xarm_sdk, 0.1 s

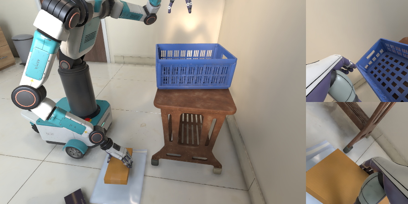R 316 -267 114, -6 -8 -100, 99 14 -7, 93, tips 16 -15 120, 21 108 117, 4 105 122, -12 107 118, -28 98 100. L 561 275 790, 0 0 -100, -100 0 0, 93, tips 15 10 122, 21 -103 119, 4 -105 123, -13 -106 119, -28 -102 98. Camera 591 -846 897, -14 83 -54, 99 16 0
right.set_servo_cartesian([316.3, -266.8, 114.0, -175.9, 4.0, 98.6])
right.set_gripper_position(850)
right.move_thumb(15.8, -14.6, 120.3)
right.move_index(21.4, 107.6, 117.3)
right.move_middle(3.9, 105.2, 122.5)
right.move_ring(-12.3, 107.1, 117.9)
right.move_little(-28.4, 97.8, 100.5)
left.set_servo_cartesian([561.1, 275.1, 790.1, -179.9, 0.0, -90.0])
left.set_gripper_position(850)
left.move_thumb(15.0, 9.7, 122.0)
left.move_index(21.3, -103.4, 119.0)
left.move_middle(4.0, -104.9, 122.9)
left.move_ring(-12.5, -105.6, 119.4)
left.move_little(-28.4, -101.5, 98.4)

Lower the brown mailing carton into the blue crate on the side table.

right.set_servo_cartesian([316.9, -267.1, 116.5, -176.0, 4.1, 98.6])
right.set_gripper_position(833)
right.move_thumb(13.8, 10.6, 122.9)
right.move_index(21.1, 84.9, 122.8)
right.move_middle(4.1, 92.9, 123.7)
right.move_ring(-12.1, 104.3, 119.0)
right.move_little(-28.5, 97.9, 100.8)
left.set_servo_cartesian([560.1, 275.1, 793.6, -179.9, 0.0, -90.0])
